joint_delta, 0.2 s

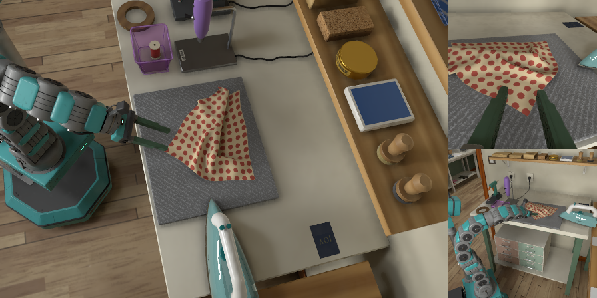R joints 0 -4 -1 23 35 16 143, 548 131 969, 78 39 -49, 45 -89 0, 40. Torso joints 201. Camera 823 -215 1976, -11 37 -92, 86 51 10

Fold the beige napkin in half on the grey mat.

R514498501502495500500500
